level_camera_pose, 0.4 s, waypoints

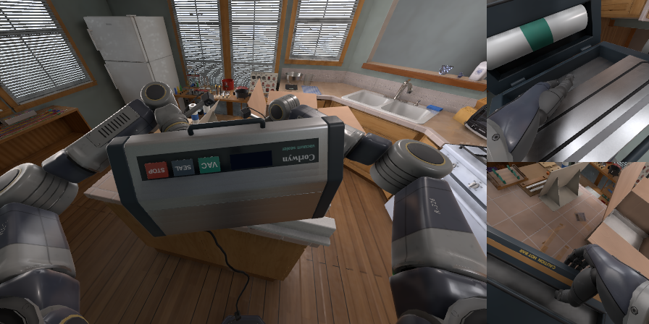R 40 414 482, -23 91 -33, -12 31 94, 53, tips 16 9 124, 23 77 126, 4 78 126, -13 78 122, -27 75 109. L -61 235 213, 45 -11 -88, -26 -96 -2, 0, tips 64 -96 79, 24 -80 105, 5 -84 111, -13 -78 106, -43 -64 90. Base. Head 0 41. Camera 1673, 0 67 75, 100 0 0
R510604371477591467488531594053t500500500i500500500m500500500r500500500l500500500 L485559303545489412474404498000t500500500i500500500m500500500r500500500l500500500 B500500500 E500500

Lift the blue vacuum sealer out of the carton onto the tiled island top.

R512600371477591465489533594038t504558478i497468490m500482494r500492499l500497500 L485557301546490412478402500000r499497502l504512495 B523598474
